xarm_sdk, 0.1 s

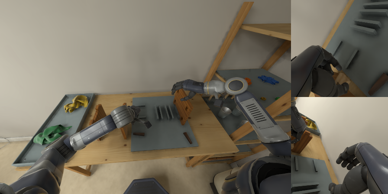R 494 -220 1122, 29 35 -89, 48 75 45, 46, tips 15 17 125, 21 77 125, 4 77 125, -12 77 122, -27 80 109. L 449 31 984, 8 13 -99, -92 40 -3, 18, tips 15 -24 124, 15 -69 125, 6 -44 74, -10 -40 66, -21 -39 59. Base. Camera 115 -8 1495, 72 -6 -69, -8 -100 0
right.set_servo_cartesian([494.4, -219.9, 1121.8, 153.4, 2.8, 145.8])
right.set_gripper_position(404)
right.move_thumb(14.8, 16.5, 124.6)
right.move_index(21.0, 77.1, 125.4)
right.move_middle(3.6, 77.3, 125.3)
right.move_ring(-12.2, 77.5, 121.9)
right.move_little(-27.3, 79.9, 109.2)
left.set_servo_cartesian([449.1, 31.3, 984.0, -178.5, 8.6, -113.3])
left.set_gripper_position(157)
left.move_thumb(14.9, -23.8, 124.2)
left.move_index(15.1, -69.4, 125.1)
left.move_middle(6.5, -43.7, 74.4)
left.move_ring(-10.0, -40.3, 66.3)
left.move_little(-21.3, -39.2, 59.4)
base.move(0.0, 0.0, 0.0)

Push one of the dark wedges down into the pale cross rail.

right.set_servo_cartesian([495.7, -247.0, 1127.1, 151.9, 1.3, 142.7])
right.set_gripper_position(409)
right.move_thumb(14.9, 16.2, 124.6)
right.move_index(21.5, 77.0, 125.3)
right.move_middle(3.7, 76.6, 125.3)
right.move_ring(-12.1, 77.7, 122.0)
right.move_little(-27.4, 80.0, 109.2)
left.set_servo_cartesian([430.4, 26.8, 956.6, -178.4, 8.2, -105.2])
left.set_gripper_position(159)
left.move_thumb(14.7, -24.0, 124.3)
left.move_index(14.8, -69.4, 125.1)
left.move_middle(6.4, -43.5, 74.8)
left.move_ring(-10.0, -40.4, 66.3)
left.move_little(-21.0, -39.2, 59.5)
base.move(-0.2, -0.1, 0.0)
